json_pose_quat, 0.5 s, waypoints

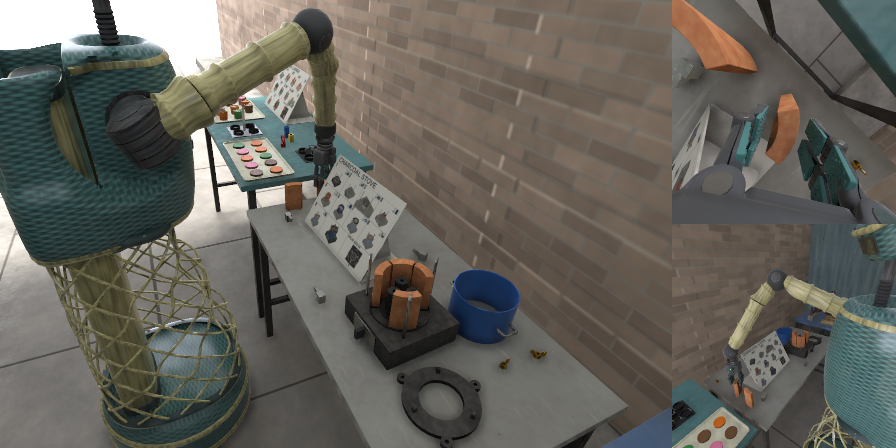R 719 129 114, 0 0 -100, 93 38 0, 51. Base. Camera 14 -1231 892, 41 73 -54, 88 -47 3
{"arm": {"position": [0.719, 0.129, 0.114], "rotation": [0.000, -0.557, -0.830, 0.003], "gripper": 0.051}, "base": [0.000, 0.000, 0.000]}

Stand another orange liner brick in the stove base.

{"arm": {"position": [0.718, 0.129, 0.112], "rotation": [0.000, -0.557, -0.830, 0.002], "gripper": 0.014}}
